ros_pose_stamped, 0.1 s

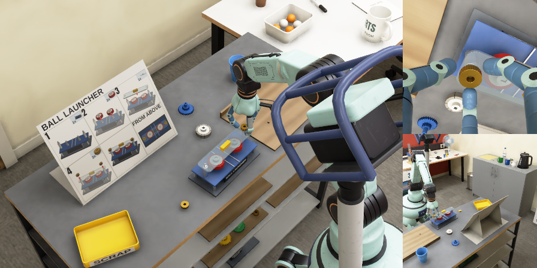R 386 -200 119, 0 0 -100, 31 95 0, 35, tips 0 -26 147, 22 12 147, -22 13 146. Base. Camera -67 864 1367, 34 -58 -75, -87 -49 -2
pose: {position: {x: 0.3863, y: -0.2001, z: 0.1187}, orientation: {x: -0.155, y: -0.988, z: -0.001, w: 0.001}}
gripper: {position: 0.0348}
thumb: {thumb_x: 0.0000, thumb_y: -0.0255, thumb_z: 0.1468}
index: {index_x: 0.0221, index_y: 0.0123, index_z: 0.1466}
middle: {middle_x: -0.0221, middle_y: 0.0125, middle_z: 0.1462}
base: {forward: 0.0000, left: 0.0000, turn_left: 0.000}

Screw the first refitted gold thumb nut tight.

pose: {position: {x: 0.3864, y: -0.2002, z: 0.1189}, orientation: {x: 0.103, y: -0.995, z: -0.001, w: 0.001}}
gripper: {position: 0.0324}
thumb: {thumb_x: 0.0000, thumb_y: -0.0225, thumb_z: 0.1469}
index: {index_x: 0.0201, index_y: 0.0113, index_z: 0.1465}
middle: {middle_x: -0.0201, middle_y: 0.0116, middle_z: 0.1462}
base: {forward: -0.0001, left: -0.0001, turn_left: 0.000}
